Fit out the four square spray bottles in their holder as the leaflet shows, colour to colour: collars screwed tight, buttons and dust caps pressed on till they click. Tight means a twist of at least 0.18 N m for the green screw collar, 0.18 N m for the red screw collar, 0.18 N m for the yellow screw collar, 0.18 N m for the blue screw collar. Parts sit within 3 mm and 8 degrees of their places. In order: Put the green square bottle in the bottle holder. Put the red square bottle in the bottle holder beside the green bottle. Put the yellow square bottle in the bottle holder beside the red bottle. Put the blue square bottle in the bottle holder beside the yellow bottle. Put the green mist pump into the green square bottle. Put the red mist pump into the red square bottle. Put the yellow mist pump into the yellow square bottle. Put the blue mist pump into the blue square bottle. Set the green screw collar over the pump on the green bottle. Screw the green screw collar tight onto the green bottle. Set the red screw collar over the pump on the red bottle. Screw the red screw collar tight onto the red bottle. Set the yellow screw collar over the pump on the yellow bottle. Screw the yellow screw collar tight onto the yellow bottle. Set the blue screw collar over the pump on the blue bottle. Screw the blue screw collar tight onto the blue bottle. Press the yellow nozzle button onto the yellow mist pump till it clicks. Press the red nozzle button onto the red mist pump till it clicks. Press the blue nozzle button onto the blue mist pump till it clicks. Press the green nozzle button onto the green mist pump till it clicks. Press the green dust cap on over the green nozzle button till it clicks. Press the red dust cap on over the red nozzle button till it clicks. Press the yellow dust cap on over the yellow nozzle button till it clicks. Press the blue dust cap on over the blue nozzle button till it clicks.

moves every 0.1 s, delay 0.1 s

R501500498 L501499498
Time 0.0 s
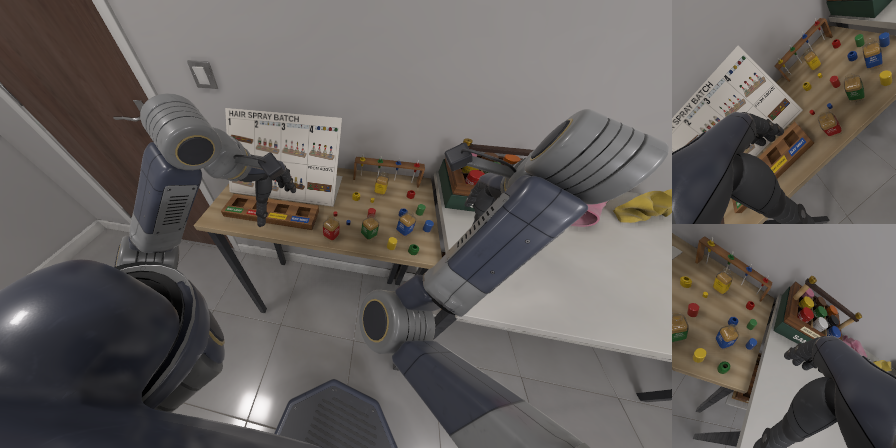C548 R571580321500600500539500592096t515488623i521606624m504606625r487607622l472604602e529593278 L472584338500600500462500408096t515512623i521394624m504394625r487393622l472396602e413592305

R501499499
R502497500501500500500
R505495501503500499500 L500499499
R508492503504500498500e509501504
R510489504505499498500e515501506
R513486506506499497500e517500507
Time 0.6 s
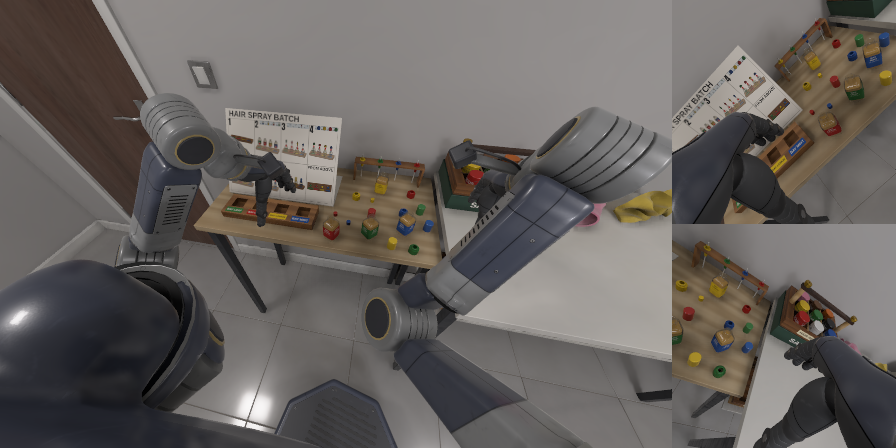C548 R573578323502600503539496592096t515488623i521606624m504606625r487607622l472604602e531593279 L472584338500600500462500408096t515512623i521394624m504394625r487393622l472396602e413592305

R515483507508499496500e519500507
R517481507509499496500e523500507
R519478507509499495500e527499508
R521476507509498493500e530499507
R522475507510497492500e534499506
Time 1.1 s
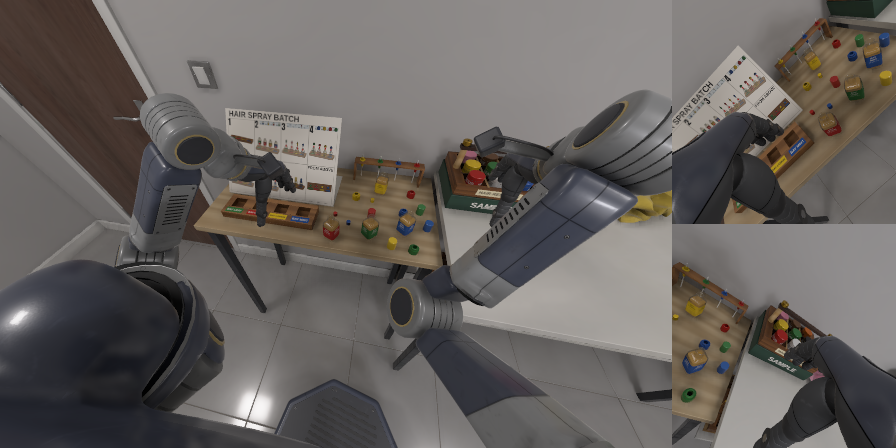C548 R581568328509598517536481591096t515488623i521606624m504606625r487607622l472604602e542592283 L472584338500600500462500408096t515512623i521394624m504394625r487393622l472396602e413592305

R522473505510497492500e537499505
R522473504510497491500e540499502
R522474503509496490500e543499499
R522476501508496490500e545499496
R521478500506496489500e547499493
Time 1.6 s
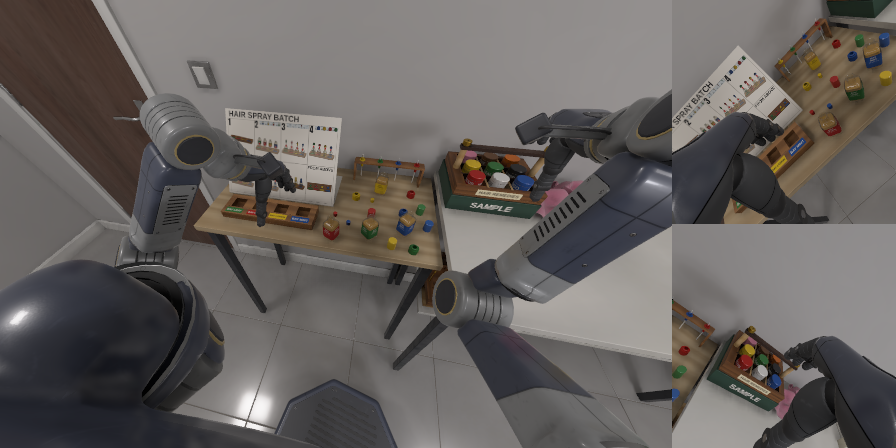C548 R594554332524591535525460588096t515488623i521606624m504606625r487607622l472604602e563591285 L471584338500600500462500408096t515512623i521394624m504394625r487393622l472396602e413592305

R520481499505495489500e548499489
R519486498503494489500e549499484
R518490496501494490500e549498479
R518494494500494492500e548497475
R518498491499495493500e546496471
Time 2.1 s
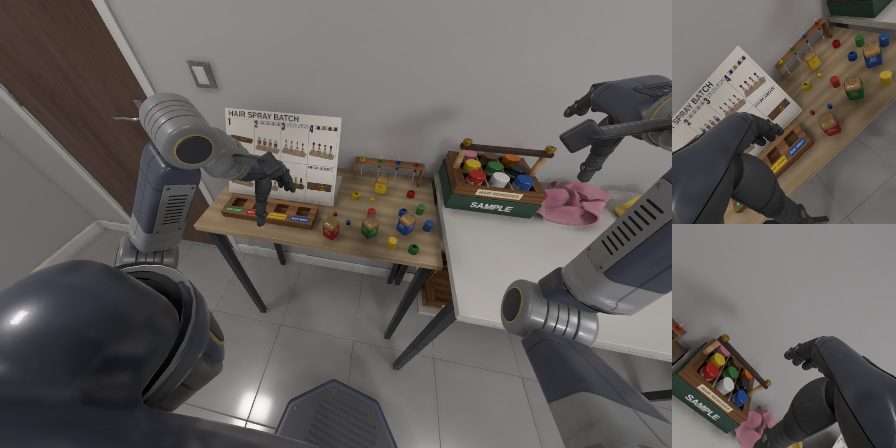C548 R605544333539581544507450586096t515488623i521606624m504606625r487607622l472604602e590590278 L471584338500600500462500408096t515512623i521394624m504394625r487393622l472396602e413592305

R519501489498496495500e545494467
R519503486497497497500e542492464
R519505482496498499500e539490461
R519506479496499500500e536489458
R519508477495501502500e533487455
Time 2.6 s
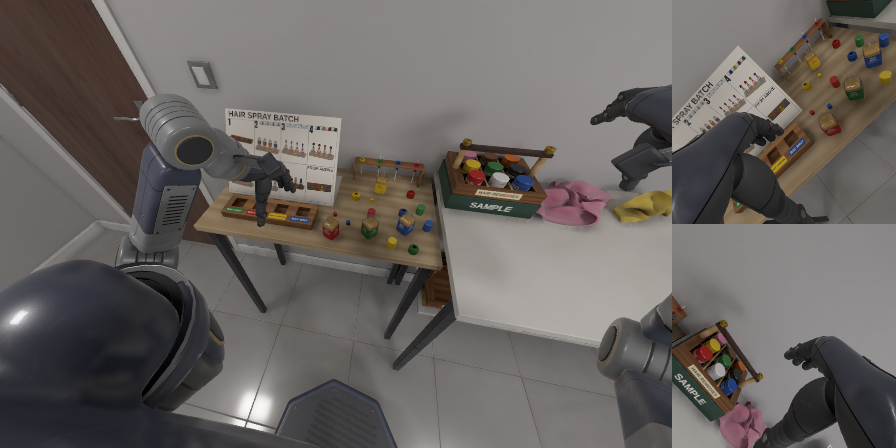C548 R615545327543580542497455589096t515488623i521606624m504606625r487607622l472604602e614586260 L471584338500600500462500408096t515512623i521394624m504394625r487393622l472396602e413592305

R518511475494502504500e528486453
R517514473494502505500e523486451
R516516472493503506500e519487450
R516518471492505508500e514486452
R515519470492505509500e510487452
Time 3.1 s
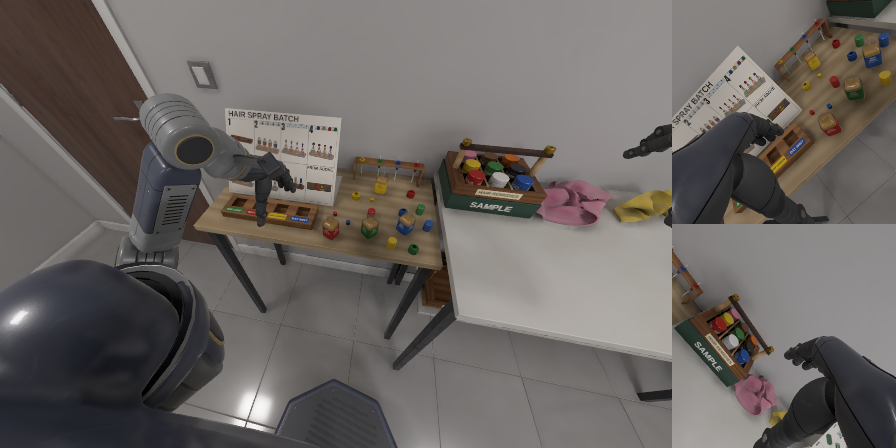C548 R625553313539587531503466594096t515488623i521606624m504606625r487607622l472604602e629578234 L471583338500600500462500408096t515512623i521394624m504394625r487393622l472396602e413592305

R513521469492505509500e506488452
R511520469493506510500e502488456
R509519469493507510500e499488459
R508519470494507510500e496488462
R506517472494507510500e495490465
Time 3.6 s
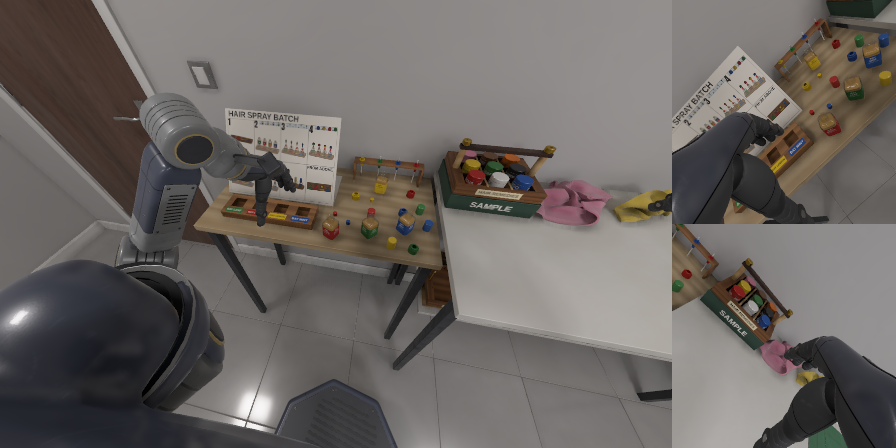C548 R631564296525596514519481596096t515488623i521606624m504606625r487607622l472604602e631571208 L471583338500600500462500408096t515512623i521394624m504394625r487393622l472396602e413592305

R504515474495507510500e494491470
R503514476496507509500e493492473
R502512478496506508500e493492478
R501509481497505507500e493493480
R501507485498504506500e494494484
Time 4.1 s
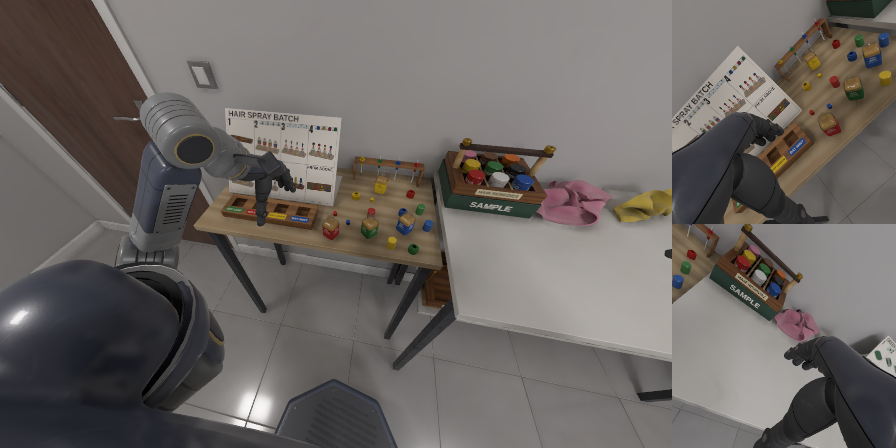C548 R633573282508600503533495594096t515488623i521606624m504606625r487607622l472604602e628567192 L471583338500600500462500408096t515512623i521394624m504394625r487393622l472396602e413592305

R500505488498503505500e496496490
R500504491499503503500e497498494
R500502495499502502500e498497495
Re500498500
R499499499500500500500
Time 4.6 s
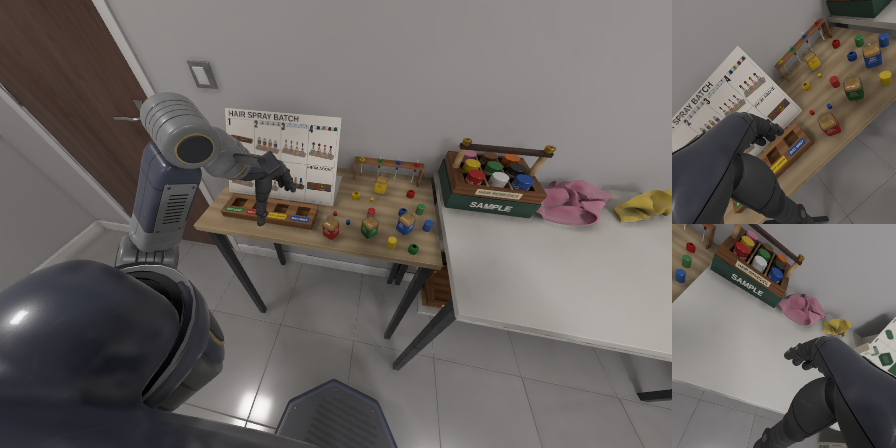C548 R633576277500600499539500592096t515488623i521606624m504606625r487607622l472604602e625565185 L471584338500600500462500408096t515512623i521394624m504394625r487393622l472396602e413592305

hold
hold
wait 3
R499499498
hold
hold
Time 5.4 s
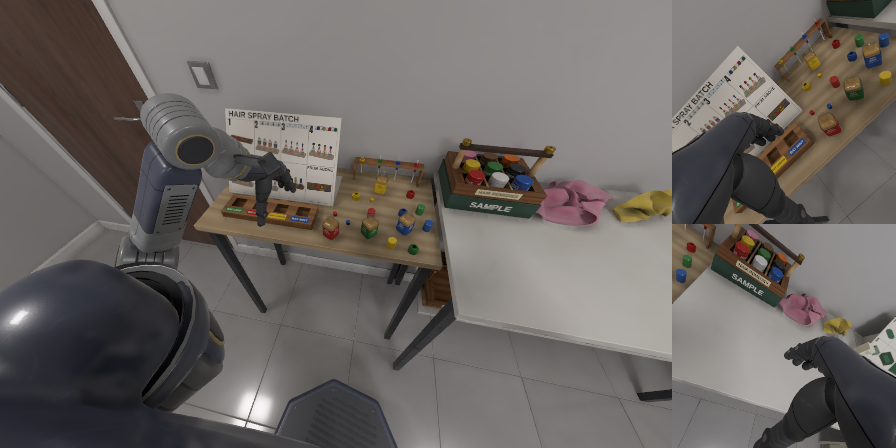C548 R633576276500600499539501592096t515488623i521606624m504606625r487607622l472604602e625565185 L471584338500600500462500408096t515512623i521394624m504394625r487393622l472396602e413592305

hold
R499498499 L500498499
R499494499e500493500 L500494499e500494500
R499487499e500486500 L499488499e500488499
R499481499e500481500 L499481499e500482500
R499476499e501478501 L499476499e500477502
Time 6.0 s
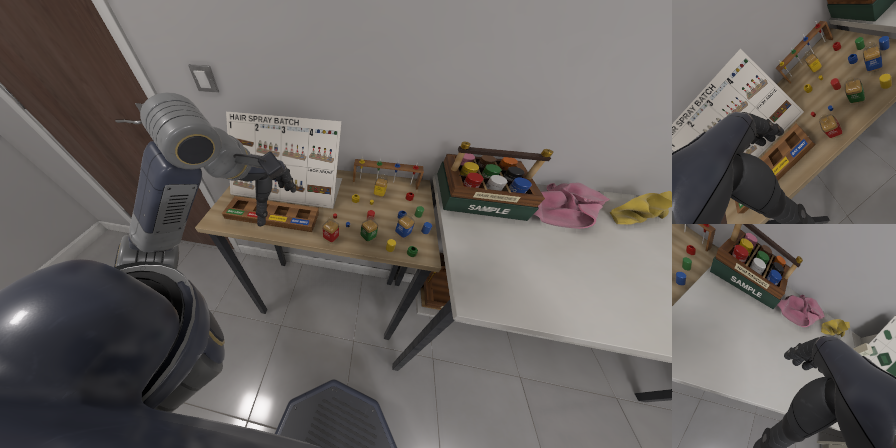C548 R633576276500600499539501592096t515488623i521606624m504606625r487607622l472604602e625565185 L471583338500600500462500408096t515512623i521394624m504394625r487393622l472396602e413593305

R499473499e501476502 L499474499e500475503
R499476499e501478501 L499477499e501477502
R499479499e500480501 L499479499e501480501
R500480499e500480501 L499480499e500480500
R500480499e500480501 L499480499e500480500
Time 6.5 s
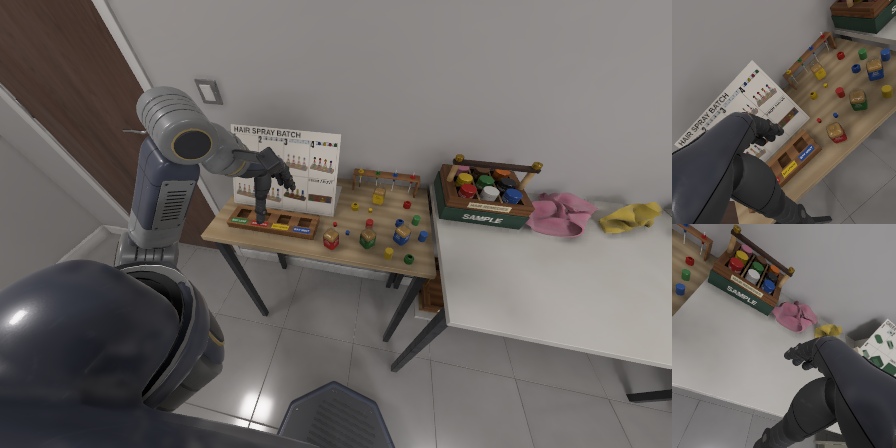C548 R633574276500600499539501592096t515488623i521606624m504606625r487607622l472604602e626565186 L471582338500600500462500408096t515512623i521394624m504394625r487393622l472396602e413592306

R499480499e500480501 L499480499e500480500
R499479499e500480501 L500480499e501480500
R499478499e500479501 L500479499e500479500
R499479499e500479500 L499479499e500479500
R499480499e500480500 L499480499e500481500
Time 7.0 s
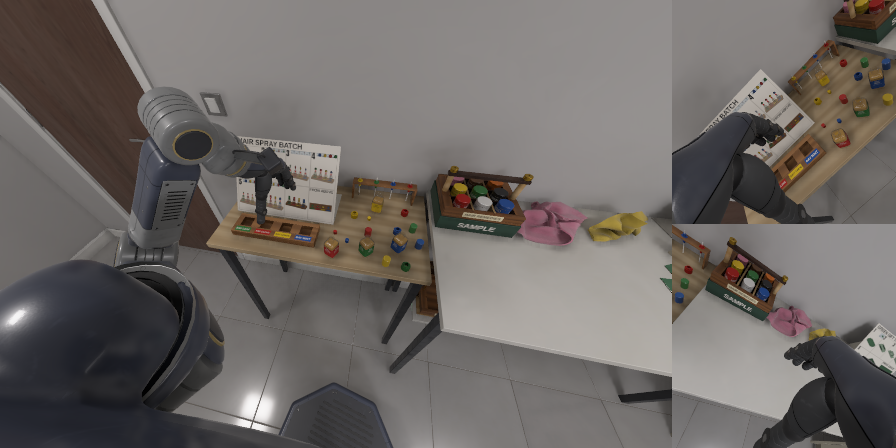C548 R633574276500600499539501592096t515488623i521606624m504606625r487607622l472604602e626565186 L472582338500600500462500408096t515512623i521394624m504394625r487393622l472396602e413592306

R499481499e500481500 L499481499e500482500
R499481499e500482501 L499481499e500482500
R499484499e500483500 L499484499e500484498
R499490499e499488499 L499490499e500490496
hold
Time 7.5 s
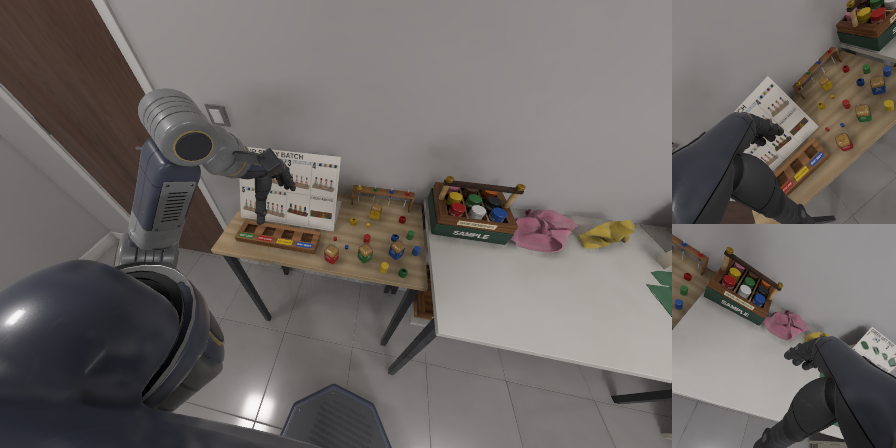C548 R633575276500600499539501592096t515488623i521606624m504606625r487607622l472604602e626565185 L471583338500600500462500408096t515512623i521394624m504394625r487393622l472396602e413592306

hold
hold
hold
hold
B501501500
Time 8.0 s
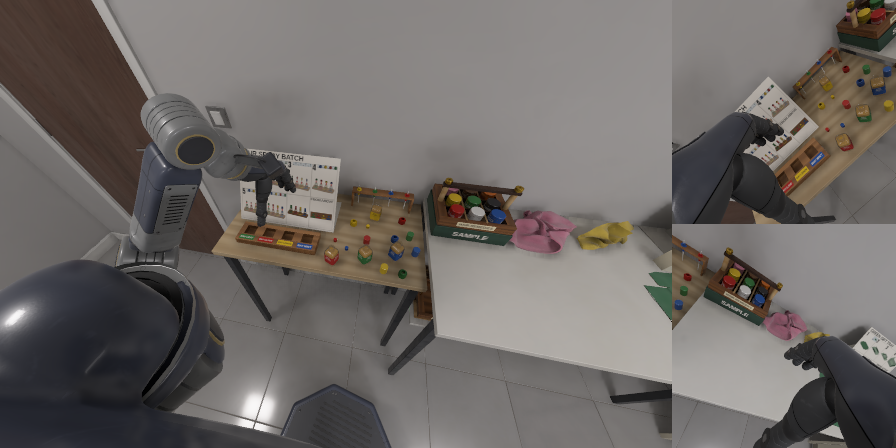C548 R633576276500600499539501592096t515488623i521606624m504606625r487607622l472604602e625565185 L471584338500600500462500408096t515512623i521394624m504394625r487393622l472396602e413592305

B503505501
B507513504
B512521506
B516529508
R495498504 B520536510
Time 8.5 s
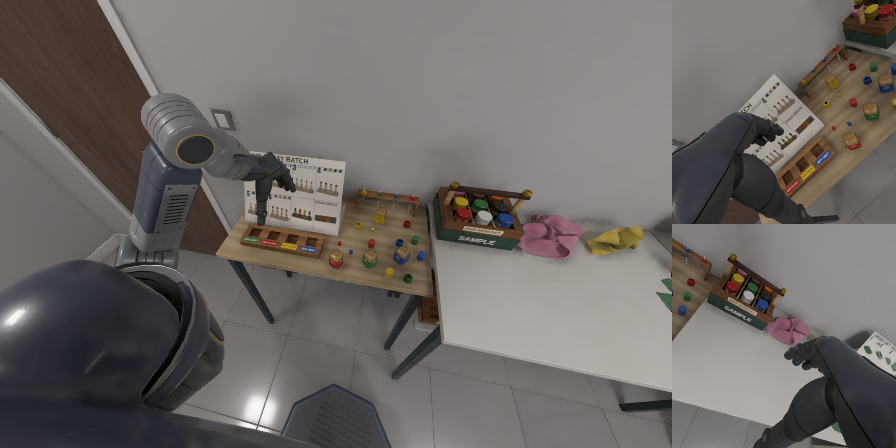C548 R633576277500600500539500592096t515488623i521606624m504606625r487607622l472604602e625565185 L471583339499600500462500408096t515512623i521394624m504394625r487393622l472396602e413592306

B523543512
B526548514
B528552515
B530556515
B532559516
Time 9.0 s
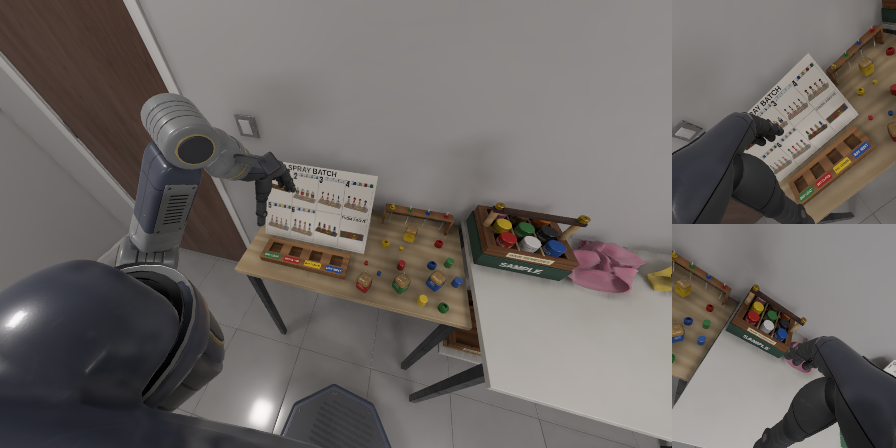C548 R633576276500600499539501592096t515488623i521606624m504606625r487607622l472604602e627564182 L471583338500600500462500408096t515512623i521394624m504394625r487393622l472396602e415592303

B532560517
B532560517
B532559517
B531557516
B529553515
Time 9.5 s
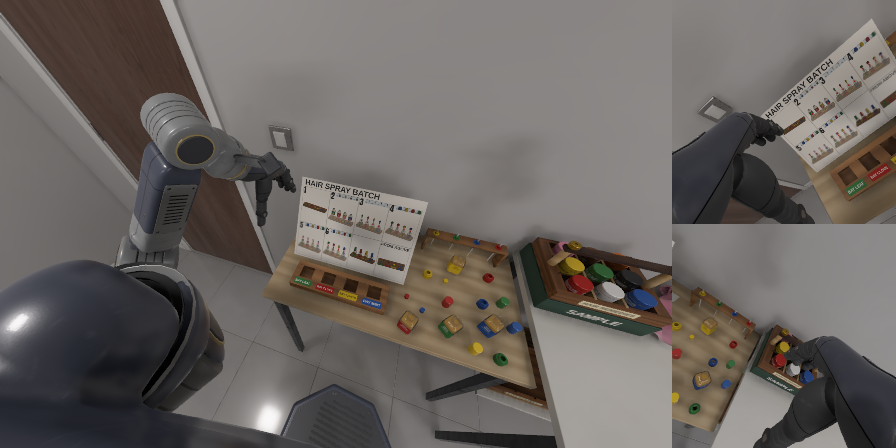C548 R633576276500600499539501592096t515488623i521606624m504606625r487607622l472604602e628565181 L472584338500600500462500408096t515512623i521394624m504394625r487393622l472396602e416592303

B527549514
B524544512
B521538510
B518531509
B514524507
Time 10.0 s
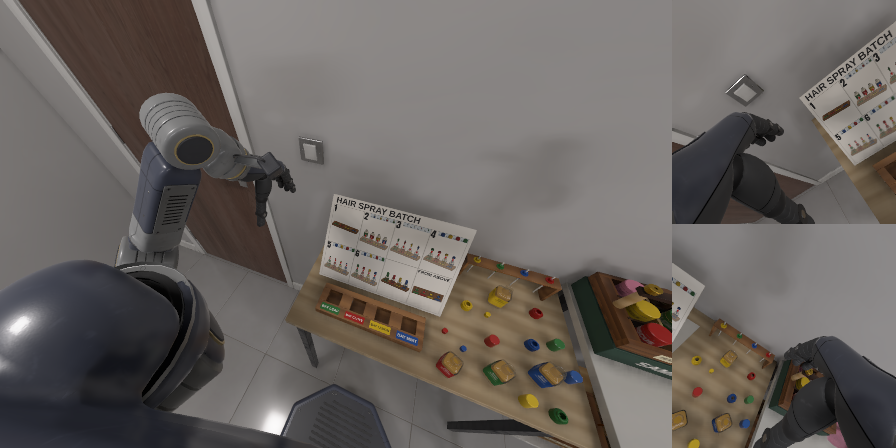C548 R633576276500600499539501592096t515488623i521606624m504606625r487607622l472604602e627564182 L472584338500600500462500408096t515512623i521394624m504394625r487393622l472396602e415592303

B509517505
B504508502
hold
hold
hold
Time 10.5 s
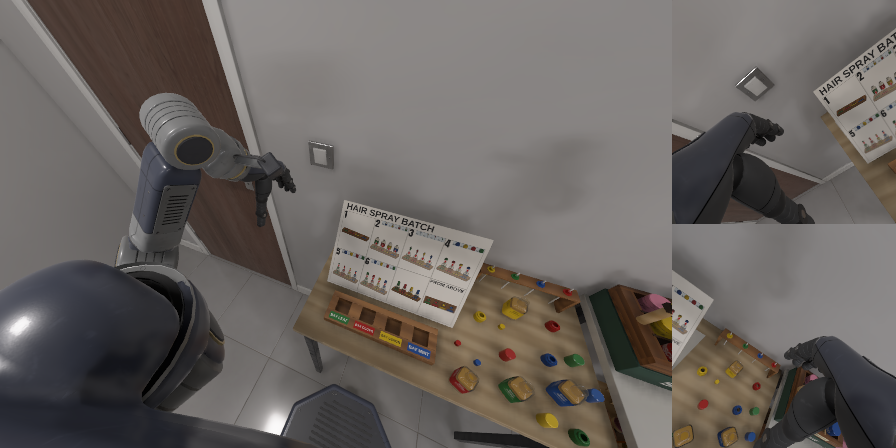C548 R633576276500600499539501592096t515488623i521606624m504606625r487607622l472604602e626565184 L472584337500600500462500408096t515512623i521394624m504394625r487393622l472396602e413592305

hold
hold
hold
hold
hold
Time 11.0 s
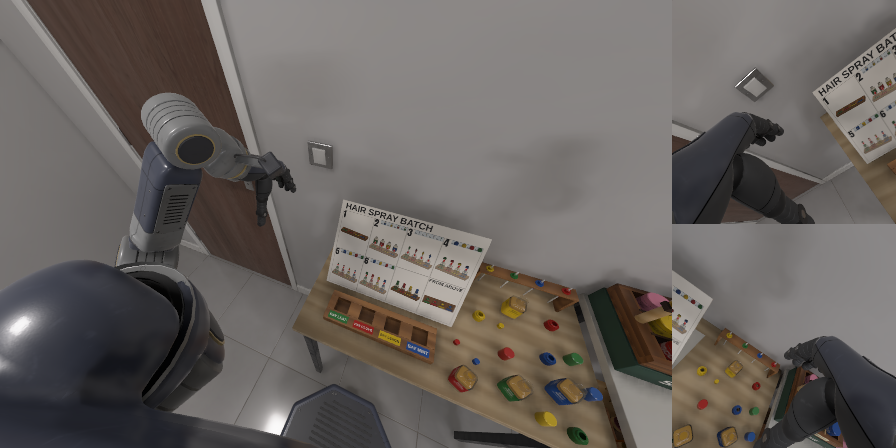C548 R633576276500600499539501592096t515488623i521606624m504606625r487607622l472604602e626565185 L472584338500600500462500408096t515512623i521394624m504394625r487393622l472396602e413592305

hold
hold
hold
Ri501500500r500489501l500498501
Ri502500500m501500500r500458494l502476507
